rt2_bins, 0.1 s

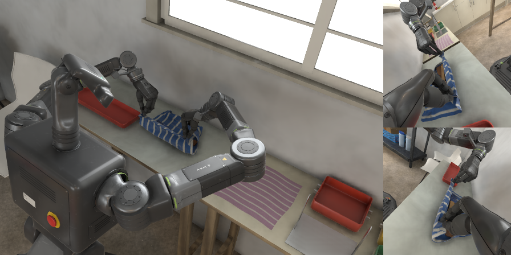R 531 -60 877, -11 3 -99, 10 99 2, 0, tips 14 43 124, 23 49 125, 5 43 123, -10 43 56, -22 42 51. L 534 161 878, -12 -3 -99, -8 100 -2, 0, tips 14 -40 125, 22 -49 125, 7 -45 125, -10 -43 56, -22 -42 51. Base. Camera -319 -608 1757, 65 41 -64, 58 -81 7

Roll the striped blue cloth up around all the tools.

0 130 128 129 128 128 128 255 128 128 128 128 128 128 128 128 128 128 128 128 128 128 128 129 128 128 126 129 128 255 128 128 128 128 128 128 128 128 128 128 128 128 128 128 128 128 128 128
